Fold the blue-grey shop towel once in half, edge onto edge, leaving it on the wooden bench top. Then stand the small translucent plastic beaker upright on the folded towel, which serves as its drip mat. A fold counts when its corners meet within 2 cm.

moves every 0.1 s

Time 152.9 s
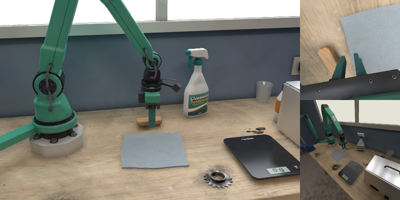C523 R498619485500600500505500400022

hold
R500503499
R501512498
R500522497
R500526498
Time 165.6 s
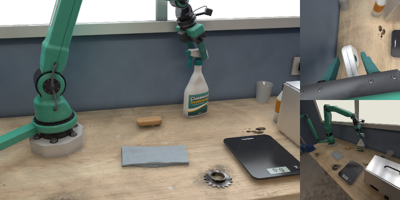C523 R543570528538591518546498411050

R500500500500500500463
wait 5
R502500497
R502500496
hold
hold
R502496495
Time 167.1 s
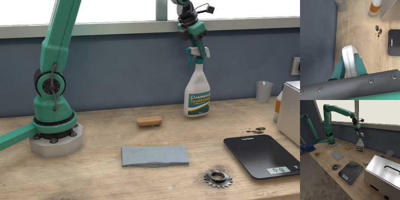C523 R544567524538591517543498410024

R508486460500509499500
R509490453500510500500
R509493450500511500500
R510497450500511499500
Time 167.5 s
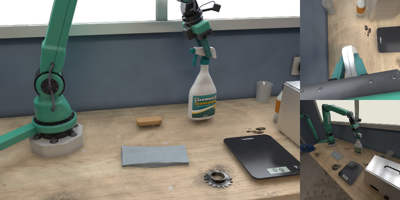C523 R547565510540591513534498406024

R509499452500511499500
R508503457500509499500
R506506464500508500500
R504509475
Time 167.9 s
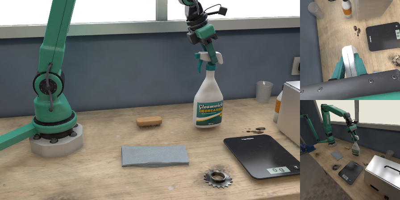C523 R550566498542590509524498403024

R503511485500504500500
R501509493
R500506497
R500502499
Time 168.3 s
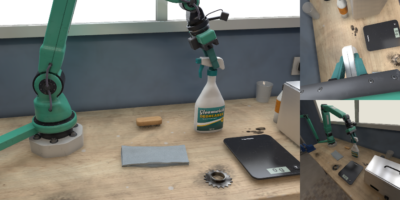C523 R550570495542590508522498402024

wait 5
R499498501
hold
hold
R499499501
R500502501500500500528
hold
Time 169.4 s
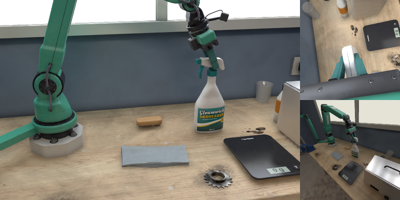C523 R550570495542590508522498402024

hold
R499503501
hold
hold
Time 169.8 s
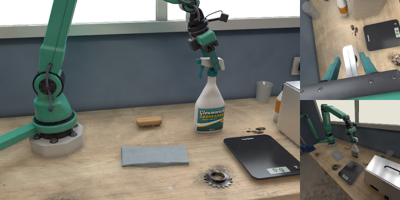C523 R550570495542590508522498402052

R500499500
R500490500
R500478501
R503463503499498500500
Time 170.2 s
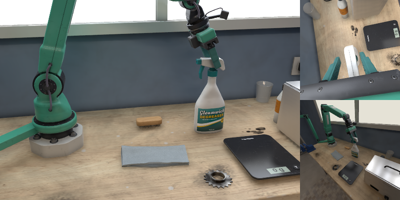C523 R550567495542590508522498402052

R509453508498494498500
R524457523495485495500
R540469538492474492495
R551485551488467490500
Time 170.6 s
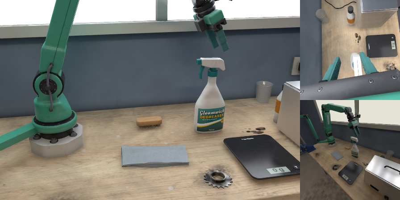C523 R558555502545589510538492408051

R556497557486463487489
R554510559486462485500
R551522560485462483495
R546535559485463482500
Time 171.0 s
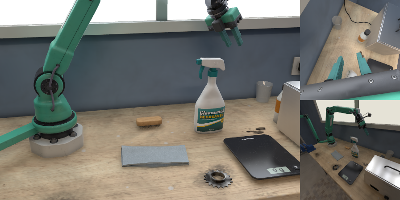C523 R574558520552584517567472432036

R541545558485464481494
R537552557484465480500
R534556554484466479500
R530557549482467477500
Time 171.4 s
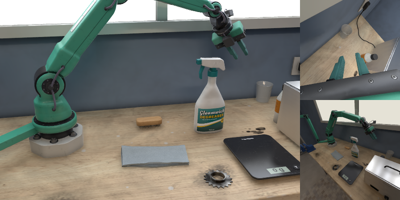C523 R585573537561576524578448466030

R527557544481468477500
R524556537480469476500
R522554532479471476500
R523551527480474477500
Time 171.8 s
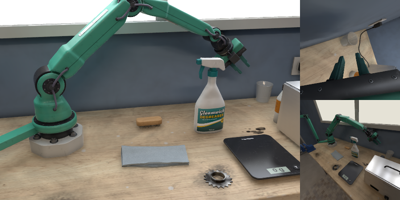C523 R593589548569565531568427503030

R524547523482478480500
R523539518487485486500
R520529514492491491500
R514518508
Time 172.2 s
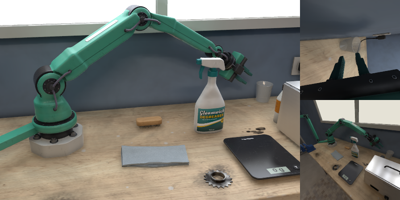C523 R600601554573559534554419524030

hold
hold
hold
hold
hold
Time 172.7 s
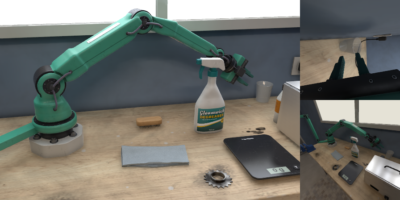C523 R601602555574558534553419525030

R506505503
R514510505
R523516509
R529520511
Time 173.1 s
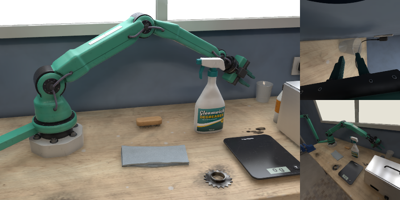C523 R604605556574559534553419525030

R531522512
R529522511500500500500
R524518509
R517514507
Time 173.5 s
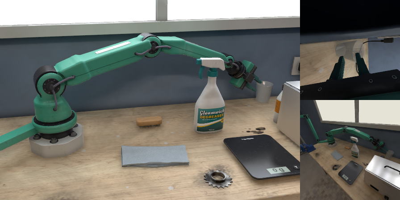C523 R613611559573559534553419525030

R510508504
hold
hold
hold
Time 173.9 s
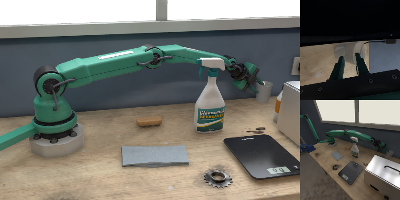C523 R616613561573559534553419525030

hold
hold
R500501500500500500493
hold
hold
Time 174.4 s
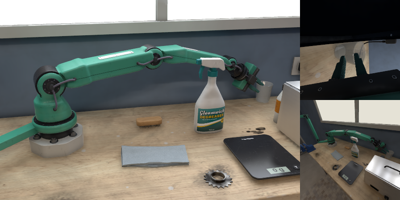C523 R616613561574559534553419525023

hold
R500500500500500500494
R501500500
R501499501500500500497
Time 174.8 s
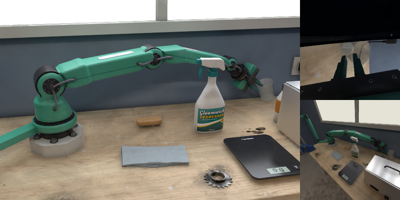C523 R616613561574559534553419525017

R501498500
R501498500500500500496
R500497499
R498497498500500500497
